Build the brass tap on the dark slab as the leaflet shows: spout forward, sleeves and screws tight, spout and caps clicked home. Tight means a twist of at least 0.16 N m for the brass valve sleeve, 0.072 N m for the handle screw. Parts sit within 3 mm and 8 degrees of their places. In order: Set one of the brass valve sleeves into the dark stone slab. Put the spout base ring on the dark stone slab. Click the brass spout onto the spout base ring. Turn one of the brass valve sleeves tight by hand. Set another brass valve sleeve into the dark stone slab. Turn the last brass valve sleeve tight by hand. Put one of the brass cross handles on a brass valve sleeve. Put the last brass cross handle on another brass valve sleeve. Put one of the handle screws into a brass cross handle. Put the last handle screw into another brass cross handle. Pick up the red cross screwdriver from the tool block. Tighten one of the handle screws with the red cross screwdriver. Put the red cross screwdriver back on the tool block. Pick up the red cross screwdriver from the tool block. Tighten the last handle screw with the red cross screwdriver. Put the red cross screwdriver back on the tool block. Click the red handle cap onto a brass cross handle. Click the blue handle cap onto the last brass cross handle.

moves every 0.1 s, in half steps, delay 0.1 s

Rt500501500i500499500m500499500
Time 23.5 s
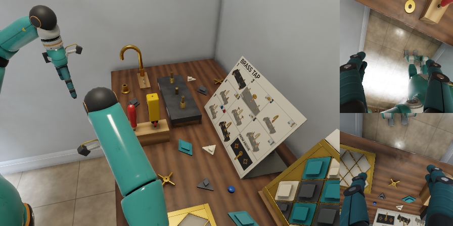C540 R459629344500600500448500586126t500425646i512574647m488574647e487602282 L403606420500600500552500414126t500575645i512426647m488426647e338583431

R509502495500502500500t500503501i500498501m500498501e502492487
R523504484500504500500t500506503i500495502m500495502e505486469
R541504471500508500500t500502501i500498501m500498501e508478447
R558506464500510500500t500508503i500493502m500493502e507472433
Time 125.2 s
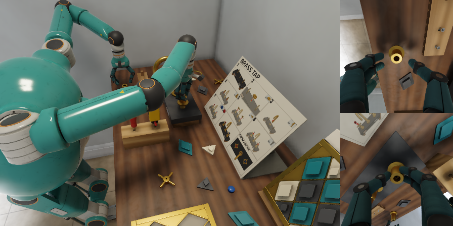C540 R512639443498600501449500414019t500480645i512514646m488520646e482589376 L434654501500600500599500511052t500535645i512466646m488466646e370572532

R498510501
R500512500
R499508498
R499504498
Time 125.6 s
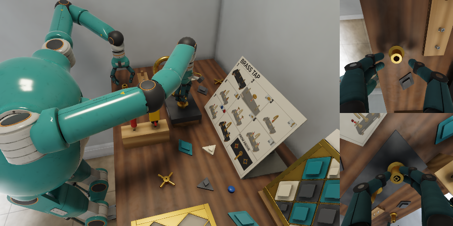C540 R512641443498600501449500414019t500480645i512514646m488520646e482590375 L434654501500600500599500511052t500535645i512466646m488466646e371572532

R499504498
R499504498
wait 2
R500502500
R500504500
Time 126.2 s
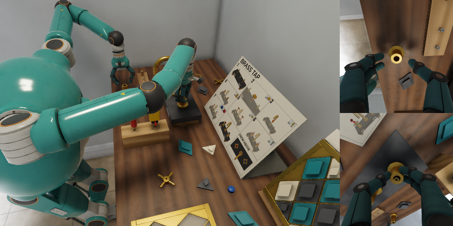C540 R512642443498600501449500414019t500480645i512514646m488520646e482590375 L434654501500600500599500511052t500535645i512466646m488466646e371572532

R500504500
R500504500
R500506500
R499508498
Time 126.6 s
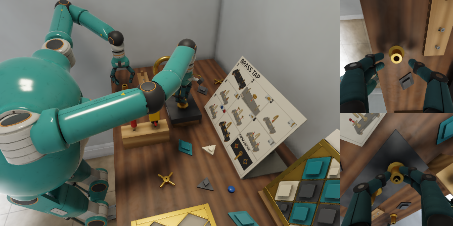C540 R512643443498600501449500414019t500480645i512514646m488520646e482591375 L434654501500600500599500511052t500535645i512466646m488466646e371572532

R500506500
R500504500
R500504500
hold
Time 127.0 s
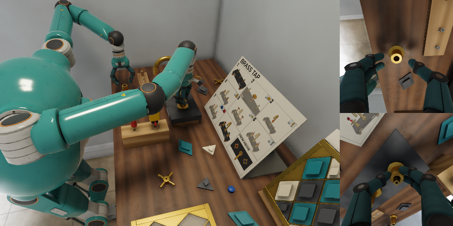C540 R512644443498600501449500414019t500480645i512513646m488520646e482592375 L434654501500600500599500511052t500535645i512466646m488466646e371572532

Rt500526487i500487495
R501500497
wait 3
R501502497
R501506497
R502508499
R502510499
R501512497
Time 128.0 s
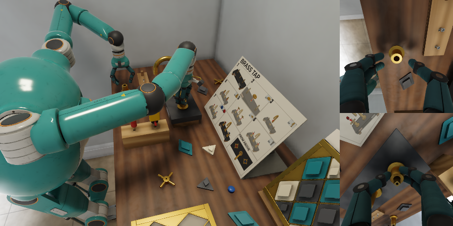C540 R512645444498600501449500414019t500481645i512513646m488520646e482592376 L434654501500600500599500511052t500535645i512466646m488466646e371572532

R499512498
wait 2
R500508500
R500504500t500520491i500490496m500481493
Rt500507498i500496499m500493498
R500502500t500499500i500501500m500501500
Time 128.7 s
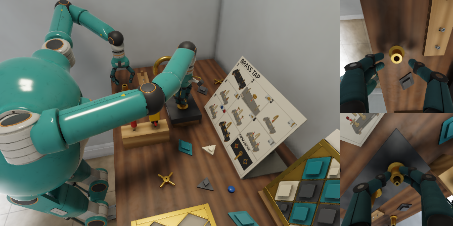C540 R512645444498600501449499414022t500479645i512514646m488521646e482592376 L434654501500600500599500511052t500535645i512466646m488466646e371572532

Rt500498500i500502500m500502500
Rt500497500i500503500m500503500
R497504499499500498500t500497500i500504500m500504500
R494502501498500497500t500491500i500514500m500508500
R494502501500500496500t500493500m500505500
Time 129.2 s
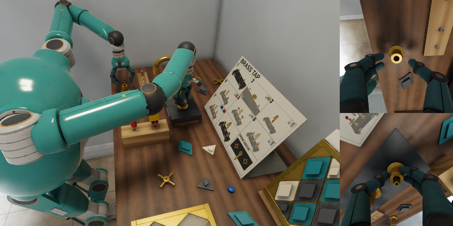C540 R511645444499600500449499414031t500474645i512520646m488526646e482592376 L434654501500600500599500511052t500535645i512466646m488466646e371572532

R495502503t500496500i500509500
hold
hold
hold
hold
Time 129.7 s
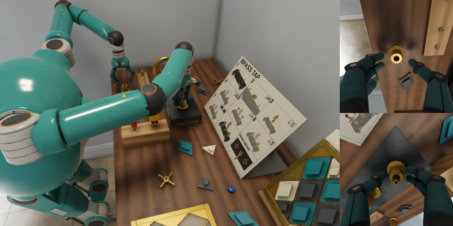C540 R511646444500600500449500414041t500470645i512529646m488529646e482592375 L434654501500600500599500511052t500535645i512466646m488466646e370572532

R499502503
R499506503
R501506502
hold
hold
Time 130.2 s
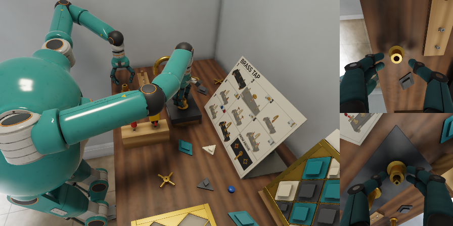C540 R511647444500600500449500414041t500470645i512529646m488529646e482593376 L434654501500600500599500511052t500535645i512466646m488466646e371572532

Rt500503500i500497500m500496500
Rt500504500
Rt500504500i500496500m500496500
Rt500504500i500496500m500496500
Rt500504500m500496500
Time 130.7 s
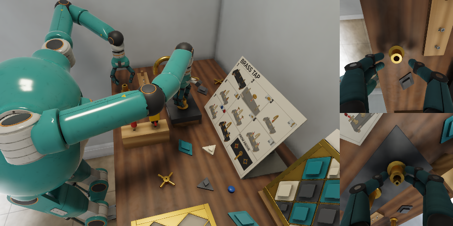C540 R511647444500600500449500414032t500475645i512524646m488524646e482593376 L434654501500600500599500511052t500535645i512466646m488466646e371572532

Rt500504501i500497501m500496501
Rt500504501i500497501m500496501
Rt500499500i500496500m500495500
Rt500499500i500495500m500499500
Rt500503499i500499500m500498499
Rt500510498i500495499m500493498
Rt500516495i500491497m500489496
Rt500514495i500490496
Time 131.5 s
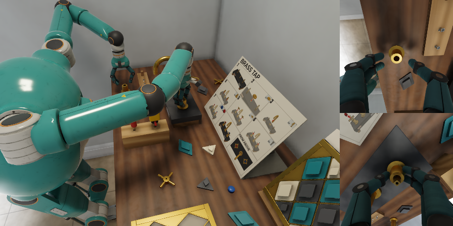C540 R511647444500600500449500414024t500479646i512521647m488520647e482593376 L434654501500600500599500511052t500535645i512466646m488466646e371572532

R500500500500502500500m500489496
R500500500500520500500m500489497
R500500500500544500500
R500500500500572500500e498494504
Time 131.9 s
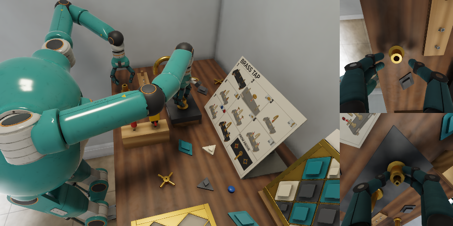C540 R511647444500600500436500423023t500480645i512520646m488520647e482593376 L434654501500600500599500511052t500535645i512466646m488466646e371572532

R498500501500590500500
R498500501500598500500
R498500501500600500500
R498500501500602500500t500514495i500489497m500488496
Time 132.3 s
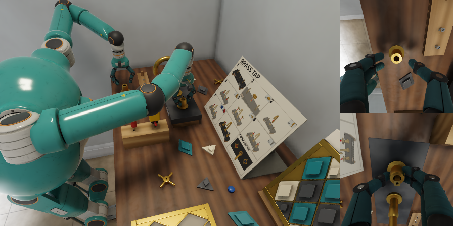C540 R511647444500600500401500484023t500479645i512520646m488520647e481593376 L434654501500600500599500511052t500535645i512466646m488466646e371571532

R499500503500604500500t500516494i500488496m500487495e501498502
R498500504500602500500t500518493i500487496m500486495
R498500504500602500500
R498500504502602499500
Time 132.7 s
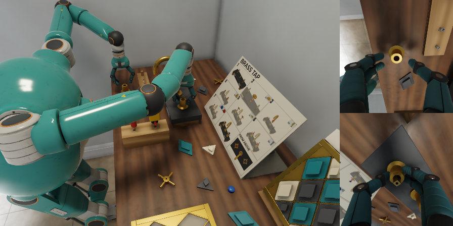C540 R511647444500600499418501558022t500479645i512519646m488519646e481593376 L434654501500600500599500511052t500535645i512466646m488466646e371572532

R498500504502602499500
R499500505500602500500e499496503
R499500505500602500500
R500500504502600499500
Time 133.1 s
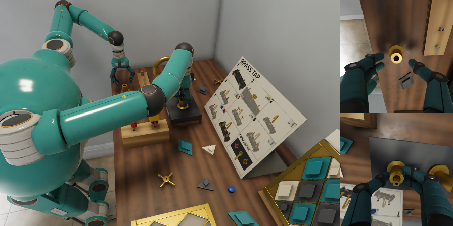C540 R511647444500600499481501598022t500479646i512519646m488518646e482593376 L434654501500600500599500511052t500535645i512466646m488466646e370573532

R500500504502602499500
R500500504502602499500
R500502504502602499500e497498502
R500502504502604499500
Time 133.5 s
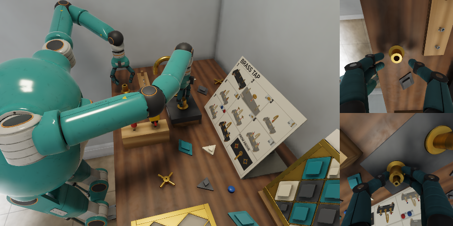C540 R511647444500600499555500584022t500479646i512519646m488518646e482594376 L434654501500600500599500511052t500535645i512466646m488466646e370572532

R502502503502602499500
R502502503502602499500
R500502504500602500500
R502502503500602500500e500500500
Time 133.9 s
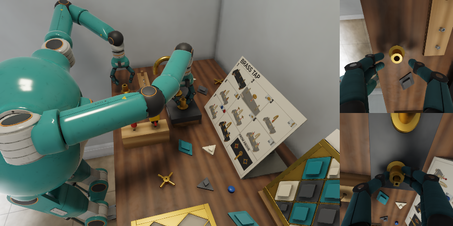C540 R511647444500600499597500522022t500479646i512519646m488518646e481595376 L434654501500600500599500511052t500535645i512466646m488466646e371572532

R501502502502602499500
R501502502501602497500
R501502502500602500500
R502502499500602500500
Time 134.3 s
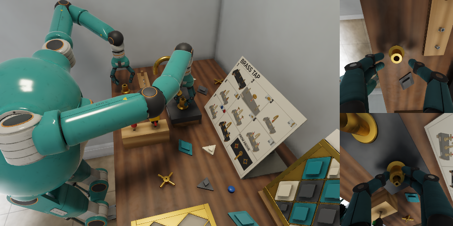C540 R510647444500600500586500448022t500479645i512519646m488518646e482596376 L434654501500600500599500511052t500535645i512466646m488466646e370572532

R502502499500602500500e499500498
R502502499499602498500
R502502499499598498500
R502502499500580500500t500514495i500492498m500492498
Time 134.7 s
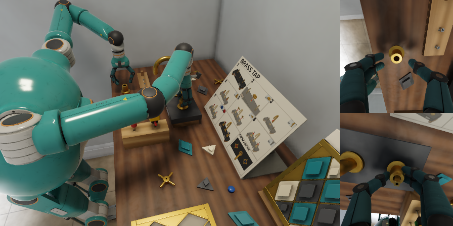C540 R511647444500600500526500404022t500479645i512519646m488518646e481596376 L434654501500600500599500511052t500535645i512466646m488466646e371572532

R502502499500558500500t500515494i500491497m500490497
R502502499500532500500t500517493i500489496m500489496
Rt500519493i500488496m500487496
hold
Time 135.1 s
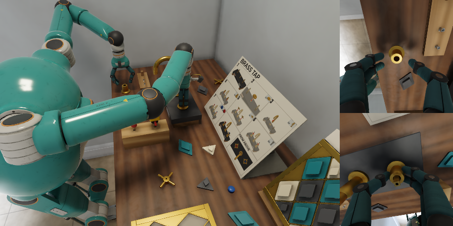C540 R511647444500600500499500400022t500479645i512519646m488519646e481597376 L434654501500600500599500511052t500535645i512466646m488466646e371572532

hold
Rt500510497i500494498m500494498
Rt500499500i500499500m500499500
Rt500499500i500502500m500501500
Rt500498500i500503500m500503500
Rt500497500i500504500m500504500
Rt500493500i500508500m500509500
Rt500492500
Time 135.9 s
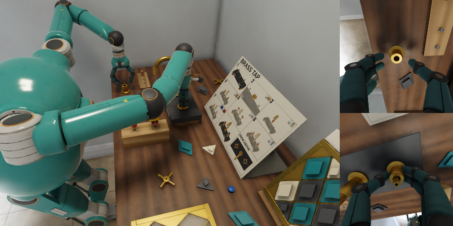C540 R511647444500600500499500400030t500475646i512523646m488522647e481597376 L434654501500600500599500511052t500535645i512466646m488466646e371572532

Rt500496500
hold
hold
R500500500500488500500
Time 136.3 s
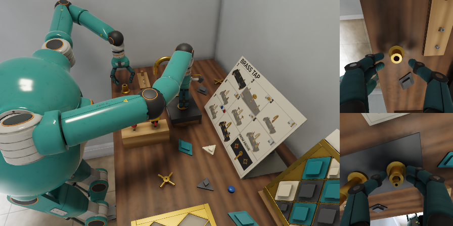C540 R511647444500600500500500400042t500470646i512529646m488529647e481597376 L434654501500600500599500511052t500535645i512466646m488466646e371572532

R500500500500468500500
R500500500500444500500e500492500
R501500502500418500500
R501498502500404500500
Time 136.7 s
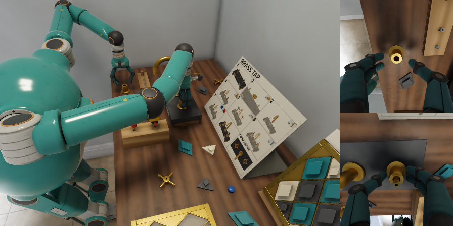C540 R511647444500600500540500408042t500470646i512529646m488529647e481596376 L434654501500600500599500511052t500535645i512466646m488466646e371572532

R498502501500400500500
R499500498500398500500
R499500498500398500500e502492496
R500500500500400500500
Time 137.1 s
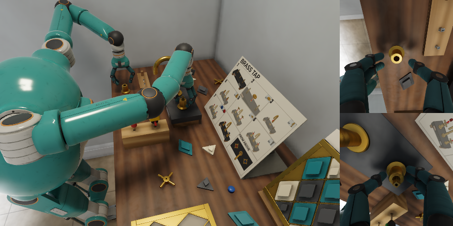C540 R511647444500600500592500461042t500470646i512529646m488529647e481595376 L434654501500600500599500511052t500535645i512466646m488466646e371572532

R500500500500400500500
R500502500498398501500
R500500500500398500500
R500500500500398500500
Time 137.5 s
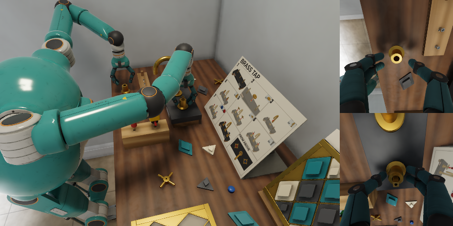C540 R511647444500600500593500536042t500470646i512529646m488529647e481595376 L434654501500600500599500511052t500535645i512466646m488466646e371572532

R502500499500398500500e502492499
R500500500498398501500
R500498500500398500500
R498500501500398500500
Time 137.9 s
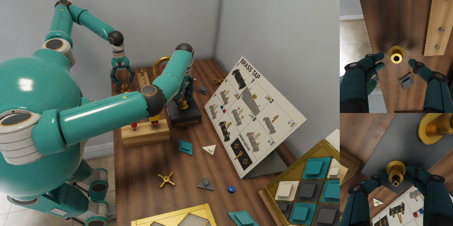C540 R511647444500600500542500591042t500470646i512529646m488529647e481594376 L434654501500600500599500511052t500535645i512466646m488466646e371572532

R500500500500400500500
R498500501498400501500
R500500500498398501500e500492500
R500500500500398500500
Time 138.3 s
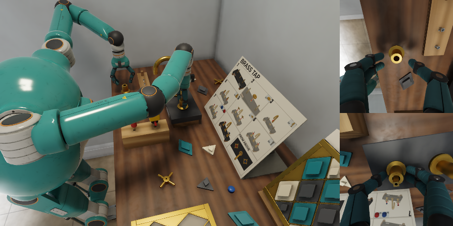C540 R511647444500600500468500595042t500470646i512529646m488529647e481594376 L434654501500600500599500511052t500535645i512466646m488466646e371572532

R500500500500398500500
R500500500500398500500
R500500500500400500500
R498500501500398500500e498494501
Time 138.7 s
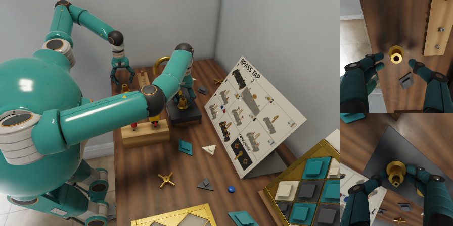C540 R511647444500600500411500546042t500470646i512529646m488529647e482594376 L434654501500600500599500511052t500535645i512466646m488466646e370572532

R500500500500398500500
R501500502500398500500
R500504500498398501500
R500498500500398500500
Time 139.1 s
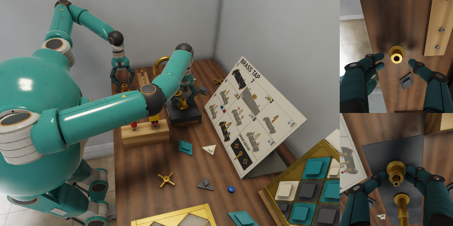C540 R511647444500600500404500470042t500470646i512529646m488529647e481593376 L434654501500600500599500511052t500535645i512466646m488466646e371572532

R500498500500400500500
R500500500500410500500e500494500
R501500502500430500500
R501500502500456500500
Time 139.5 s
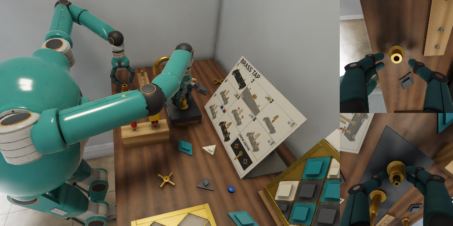C540 R511647444500600500442500418042t500470646i512529646m488529647e481593376 L434654501500600500599500511052t500535645i512466646m488466646e371571532

R500500500500480500500
hold
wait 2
Rt500506500i500495500m500495500
hold
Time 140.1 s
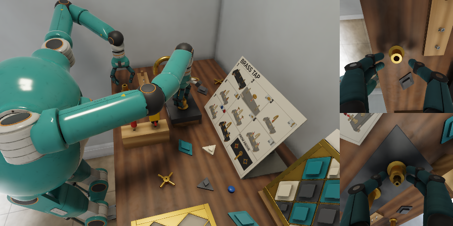C540 R511647444500600500450500414042t500470646i512529646m488529647e481593376 L434654501500600500599500511052t500535645i512466646m488466646e371572532

Rt500506500m500495500
Rt500506500i500495500m500495500
Rt500506500i500496500m500495500
Rt500506500i500496500m500495500
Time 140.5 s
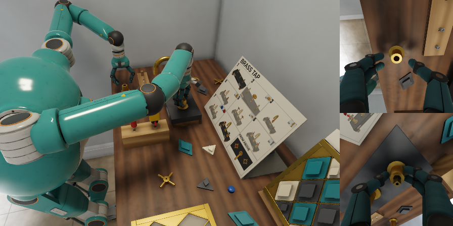C540 R511647444500600500450500414028t500478646i512523646m488523647e481593376 L434654501500600500599500511052t500535645i512466646m488466646e371572532

Rt500500499i500496500m500495500
Rt500505498i500498499m500497499
Rt500511496i500493498m500493497
Rt500518493i500489496m500489495
R498500501500512500500t500519492i500488496m500487495
R497500499500532500500t500518493
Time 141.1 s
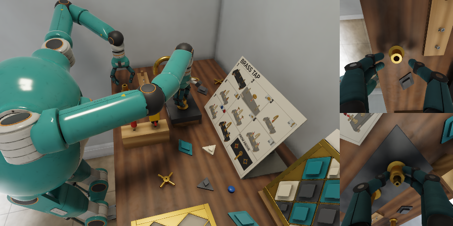C540 R511647445500600500449500414023t500480645i512520646m488520646e481593376 L434654501500600500599500511052t500535645i512466646m488466646e371572532

R497500499500558500500
R499498498500582500500m500488496
R499498498500596500500e502496499
R497500499500602500500
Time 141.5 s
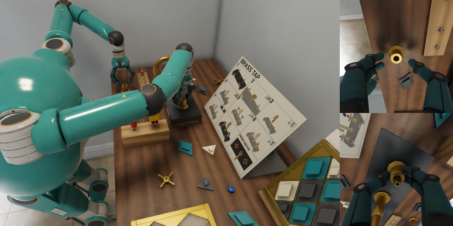C540 R511647444500600500414500448022t500480645i512520646m488520646e481593376 L434654501500600500599500511052t500535645i512466646m488466646e371572532

R498500501500604500500
R497500502500602500500
R497498502500602500500
R497498502502602499500e501496497
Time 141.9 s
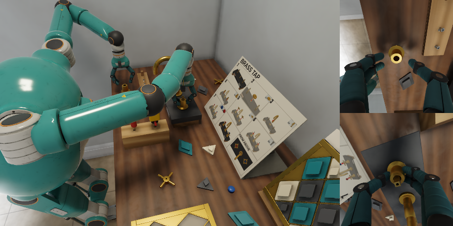C540 R511647444500600499403501522022t500480645i512520646m488520646e481594376 L434654501500600500599500511052t500535645i512466646m488466646e371572532

R497498502502602499500
R498498504502602499500
R499498503500602500500
R500498504500602500500
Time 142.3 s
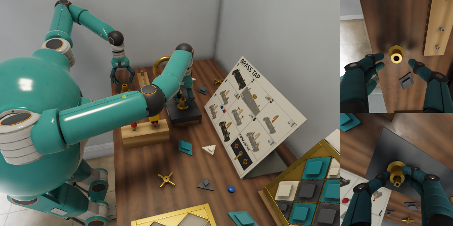C540 R511647444501600499446501584022t500480645i512520646m488519646e481594376 L434654501500600500599500511052t500535645i512466646m488466646e371572532

R500500504502602499500e501498502
R500500504502602499500
R500500504502604499500
R501500506502602499500
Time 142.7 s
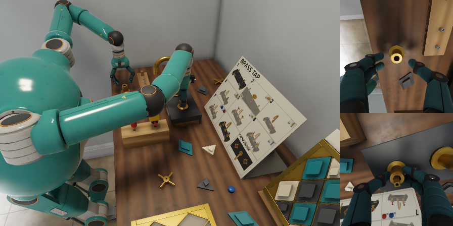C540 R511647444500600499519501598022t500480645i512519646m488519646e481594376 L434654501500600500599500511052t500535645i512466646m488466646e371572532

R501500506502602499500e499498503
R502500503502602499500
R502500503502602499500
R502500503500602500500
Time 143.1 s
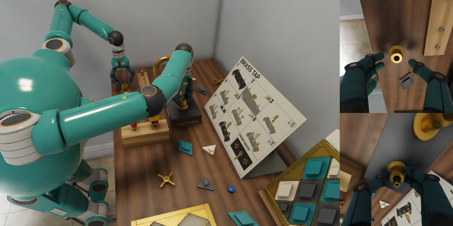C540 R510647444500600500582500558022t500480645i512519646m488519646e482595376 L434654501500600500599500511052t500535645i512466646m488466646e371572532

R502500503500604500500
R502500503501604497500e500498500
R502500503501602497500
R504498502502602499500
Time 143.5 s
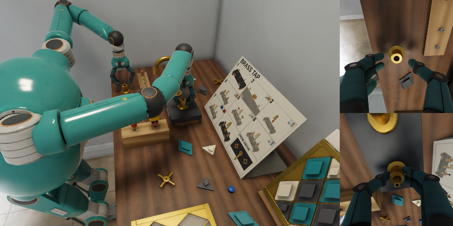C540 R510648444500600499599500484022t500480645i512519646m488519646e481595376 L434654501500600500599500511052t500535645i512466646m488466646e371572532

R504500502502604499500
R503500501500602500500e498498501
R503500501500602500500
R503500501499604498500
